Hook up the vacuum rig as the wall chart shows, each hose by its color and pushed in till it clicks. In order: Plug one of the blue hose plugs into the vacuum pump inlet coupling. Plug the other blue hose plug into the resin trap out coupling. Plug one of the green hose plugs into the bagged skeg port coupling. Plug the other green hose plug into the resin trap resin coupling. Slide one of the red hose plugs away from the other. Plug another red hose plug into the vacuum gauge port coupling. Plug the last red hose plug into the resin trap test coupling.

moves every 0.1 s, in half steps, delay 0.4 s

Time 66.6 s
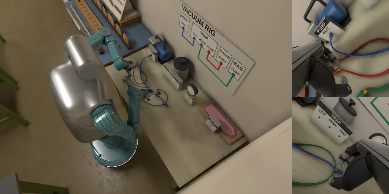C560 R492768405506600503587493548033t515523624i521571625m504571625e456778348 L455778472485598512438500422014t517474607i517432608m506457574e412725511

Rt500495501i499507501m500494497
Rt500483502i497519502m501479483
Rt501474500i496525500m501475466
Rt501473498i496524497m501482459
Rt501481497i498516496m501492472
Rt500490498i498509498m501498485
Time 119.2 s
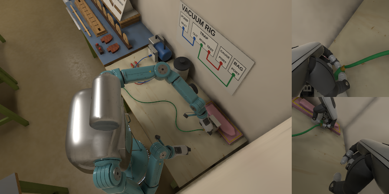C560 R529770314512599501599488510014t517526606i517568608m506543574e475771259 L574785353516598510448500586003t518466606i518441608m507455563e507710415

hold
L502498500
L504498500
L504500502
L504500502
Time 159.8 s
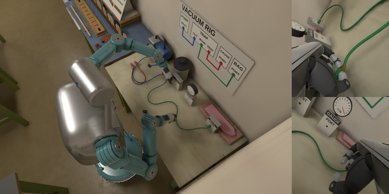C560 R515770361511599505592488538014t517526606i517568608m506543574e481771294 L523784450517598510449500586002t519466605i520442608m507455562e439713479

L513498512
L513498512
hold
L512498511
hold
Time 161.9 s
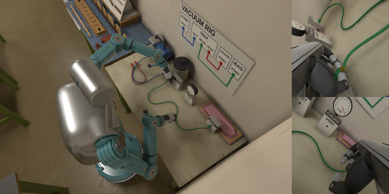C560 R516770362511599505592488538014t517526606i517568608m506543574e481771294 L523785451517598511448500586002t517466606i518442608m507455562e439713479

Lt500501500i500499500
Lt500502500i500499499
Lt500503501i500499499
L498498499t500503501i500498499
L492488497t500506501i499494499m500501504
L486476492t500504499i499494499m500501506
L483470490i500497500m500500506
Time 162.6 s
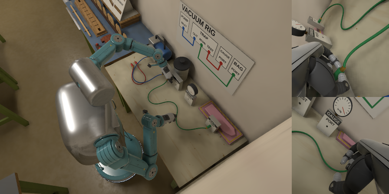C560 R516770362511599505592488538014t517526606i517568608m506543574e481771294 L523784451517598511448500586006t517468606i518439609m507455562e439713479

L483468490t501500499m500500506e486474509
L480472493500498500500m500500505
L476476495500496500500m499501505
L466478502500490500500
L461476509500484500500
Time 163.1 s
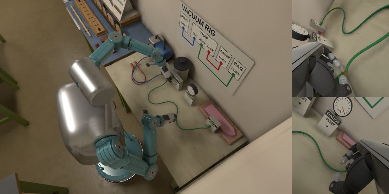C560 R516770362511599505592488538014t517526606i517568608m506543574e481771294 L520780449518598511448500586014t517473606i517433607m507456568e436710481

L454480516499478502500
L449482522499472502500e441470519
L450486528500470500500
L452490532500470500500
L460496535500472500500
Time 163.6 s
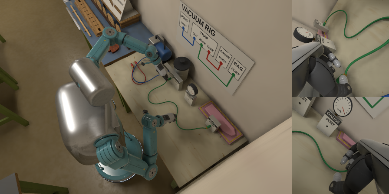C560 R516770362511599505592488538014t517526606i517568608m506543574e480771294 L512773450517598513441500580013t517473606i518433608m506457574e428704484

L470498538500474500500
L473500537500474500500
L472502539500474500500
L471502540500474500500
L472500542500474500500
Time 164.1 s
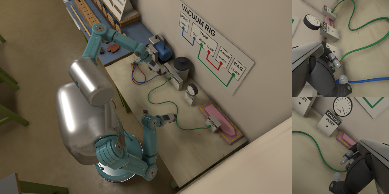C560 R516770362511599505592488538014t517526606i517568608m506543574e480771293 L499770458513598516422500562013t517473606i518433608m506457574e413699489

L471498540500474500500
L471498540500474500500
L471500543500474500500
L471502546500474500500
L471504546499474502500
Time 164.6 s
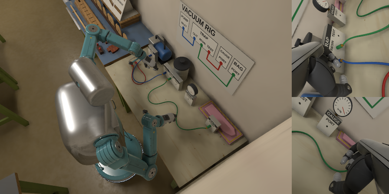C560 R516770362511599505592488538014t517526606i517568608m506543574e480771293 L492770469509598519409501541013t517473606i518433608m506457574e401701490

L470504545499474502500
L470502545502474501500
L473500544502476501500
L474498543500478500500
L474500543500478500500
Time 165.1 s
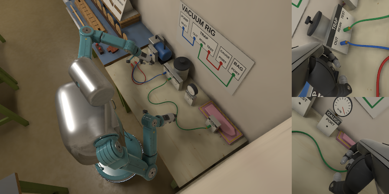C560 R516770362511599505592488538014t517526606i517568608m506543574e480771293 L484771480504598520402501518013t517473606i518433608m506457574e391704490

L475500541502478501500
L478500541500478500500
L479502539500480500500
L480502537500482500500
L481502533502484501500
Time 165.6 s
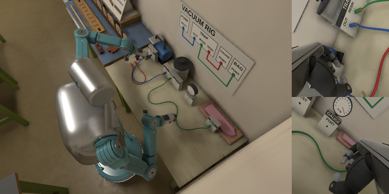C560 R516770362511599505592488538014t517526606i517568608m506543574e480771293 L476771492500598520400500497013t517473606i518433608m506457574e383706488

L482502531502486501500
L484502528500486500500
L488502523500488500500
L493500512
hold
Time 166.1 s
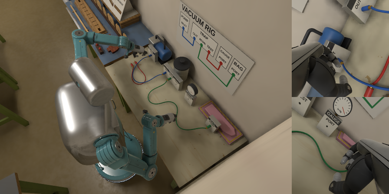C560 R516770362511599505592488538014t517526606i517568608m506543574e480771293 L470771502496598520402500480013t517473606i518433608m506457574e378707487

hold
hold
B499496503
B496484511
B493469520
B490458527
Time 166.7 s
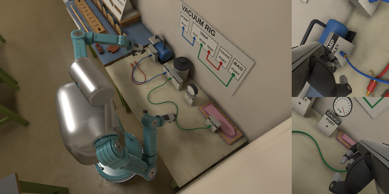C560 R516770361511599505592488538014t517526606i517568608m506543574e480771293 L468771505494598520404500474013t517473606i518433608m506457574e377707487

B489455529
B491461525
B494474517
B498490507
hold
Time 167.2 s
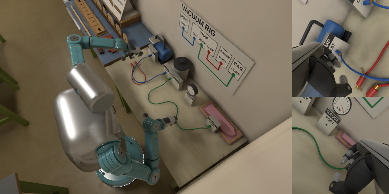C560 R517770356511599505589488543014t517526606i517568608m506543574e485771286 L462771497493598520405500468013t517473606i518433608m506457574e371707473

hold
hold
hold
L500500500
hold
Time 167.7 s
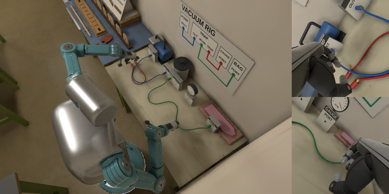C560 R518770349511599506587488548014t517526606i517568608m506543574e490771278 L456771487492598519407500463013t517473606i518433608m506457574e367707459

hold
L500500500
L499508504
L497516506
L495520509500498500500
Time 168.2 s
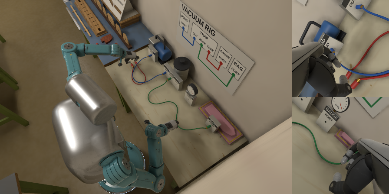C560 R518770350511599506587488548014t517526606i517568608m506543574e490771278 L456771488492598519407500463013t517473606i518433608m506457574e367707459

L495524512
L494528513500496500500
L492530515
L494530513500498500500
L494530513500498500500
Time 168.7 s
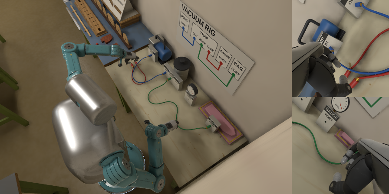C560 R518770350511599506587488548014t517526606i517568608m506543574e490771278 L455774489492598519407500463013t517473606i518433608m506457574e367707459

L495528514500498500500
L495526514500498500500
L496522510500498500500
L495520506
L496512504
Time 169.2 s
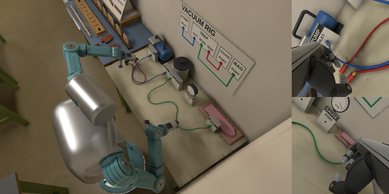C560 R518770350511599506587488548014t517526606i517568608m506543574e490771278 L453782492492598519408500461013t517473606i518433608m506457574e369708460

hold
hold
hold
L500502500500498500500
L500508500
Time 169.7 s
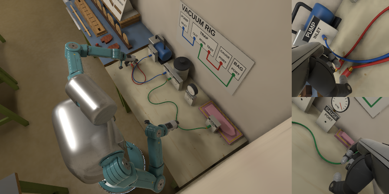C560 R518770350511599506587488548014t517526606i517568608m506543574e490771278 L452787495491598519409500460013t517473606i518433608m506457574e371708461

L501512499
L500512500
L500512500501500499500
L500512497
L501512499
L500512500500498500500
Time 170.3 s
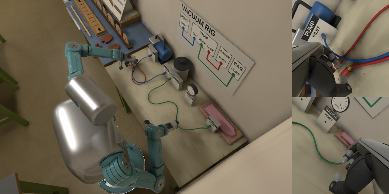C560 R518770350511599506587488548014t517526606i517568608m506543574e490771278 L452789495491598519409500459013t517473606i518433608m506457574e371708461

L499510501
L497506500
hold
L500504500i499500500
L500504500
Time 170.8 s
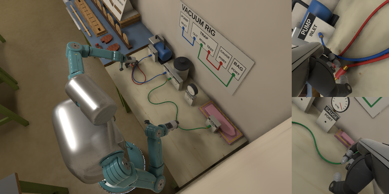C560 R518770350511599506587488548014t517526606i517568608m506543574e490771278 L452792495492598519409500458013t517473606i518433608m506457574e373709461

hold
L499502499
hold
L500502500
L500504500
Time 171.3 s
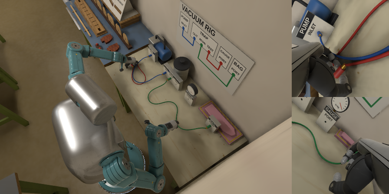C560 R518770350511599506587488548014t517526606i517568608m506543574e490771278 L452793495491598519409500458013t517473606i517433608m506457574e373709462

hold
L500502500
hold
L500502500
hold
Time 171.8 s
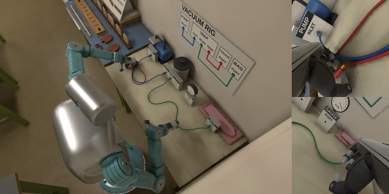C560 R518770350511599506587488548014t517526606i517568608m506543574e490771278 L452793495491598519409500458013t517473606i517433608m506457574e373709462

L500502500
L501504501
hold
L500500500
hold
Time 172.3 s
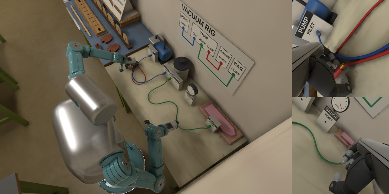C560 R518770350511599506587488548014t517526606i517568608m506543574e490771278 L452794495491598519409500458013t517473606i517433608m506457574e373709462

hold
hold
hold
hold
Lt500499501i500501501
